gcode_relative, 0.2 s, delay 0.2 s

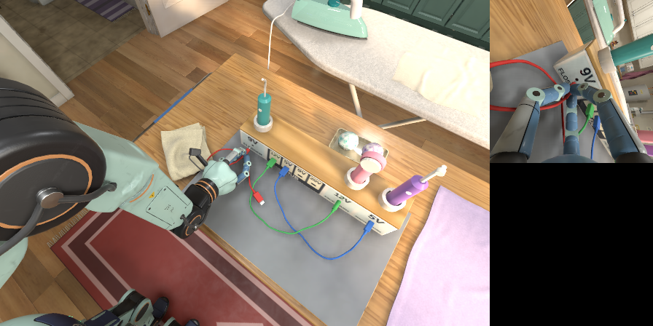R 634 -80 59, 93 -5 -35, 13 -87 47, 3, tips 0 -11 147, 5 2 145, -10 6 146. Base. Camera 364 -270 661, 37 25 -89, 51 -86 -3

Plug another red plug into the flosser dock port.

G91 G1 X-3.7 Y3.1 Z0.0 A0.0 B0.0 C0.0 S7.9
